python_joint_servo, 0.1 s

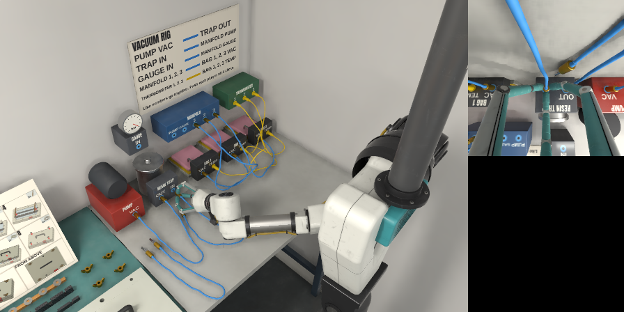R joints 16 13 -46 80 -37 -47 13, 699 -86 38, 87 -6 -48, 30 85 44, 10, tips 0 -12 197, 10 6 198, -9 6 198. Torso joints 533. Base. Camera -149 555 1101, 51 -57 -64, -74 -67 0
arm.servo_j([0.275, 0.225, -0.802, 1.388, -0.652, -0.819, 0.221])
arm.gripper.move(0.010)
arm.move_thumb(0.000, -0.012, 0.197)
arm.move_index(0.010, 0.006, 0.198)
arm.move_middle(-0.009, 0.006, 0.198)
torso.move(0.533)
base.move(0.000, 0.000, 0.000)

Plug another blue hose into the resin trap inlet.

arm.servo_j([0.286, 0.221, -0.801, 1.372, -0.643, -0.813, 0.217])
arm.gripper.move(0.030)
arm.move_thumb(0.000, 0.012, 0.187)
arm.move_index(-0.022, -0.013, 0.180)
arm.move_middle(0.022, -0.013, 0.180)
